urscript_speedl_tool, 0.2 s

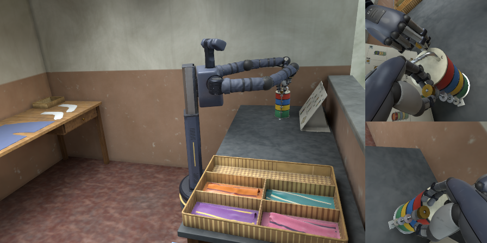R 717 621 2194, -1 100 0, -31 0 95, 42, tips 15 18 124, 23 75 125, 6 75 125, -10 40 66, -21 39 60. L 774 624 2321, 0 100 0, 25 0 97, 17, tips 15 -30 124, 24 -61 125, 7 -63 125, -10 -43 56, -22 -42 51. Base. Camera 1630, -3 34 94, 100 8 0

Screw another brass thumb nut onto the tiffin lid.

speedl(in_tool([0.000, 0.000, 0.000, 0.01, 0.00, -0.02]), a=5) # right
rq_move(145) # right
set_thumb([0.000, 0.000, 0.000]) # right
set_index([0.000, 0.000, 0.000]) # right
set_middle([0.000, 0.000, 0.000]) # right
set_ring([0.000, 0.000, 0.000]) # right
set_little([0.000, 0.000, 0.000]) # right
speedl(in_tool([0.000, 0.000, 0.000, 0.00, 0.00, 0.00]), a=5) # left
rq_move(250) # left
set_thumb([0.000, 0.000, 0.000]) # left
set_index([0.000, 0.000, 0.000]) # left
set_middle([0.000, 0.000, 0.000]) # left
set_ring([0.000, 0.000, 0.000]) # left
set_little([0.000, 0.000, 0.000]) # left
set_base([0.000, 0.000, 0.00])
